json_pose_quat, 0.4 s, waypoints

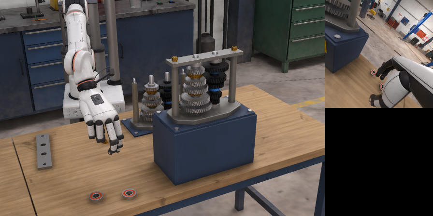R 785 89 946, -2 0 -100, 91 41 -2, 64, tips 21 24 176, 34 109 178, 9 109 178, -14 57 94, -30 56 85. Base. Camera 2081 89 1676, -90 13 -43, 16 99 -2
{"arm": {"position": [0.785, 0.089, 0.946], "rotation": [0.007, -0.542, -0.841, 0.006], "gripper": 0.064, "thumb": [0.021, 0.024, 0.176], "index": [0.034, 0.109, 0.178], "middle": [0.009, 0.109, 0.178], "ring": [-0.014, 0.057, 0.094], "little": [-0.030, 0.056, 0.085]}, "base": [0.000, 0.000, 0.000]}

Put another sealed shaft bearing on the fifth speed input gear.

{"arm": {"position": [0.894, 0.141, 0.872], "rotation": [0.000, -0.553, -0.833, 0.000], "ring": [-0.015, 0.057, 0.094]}}
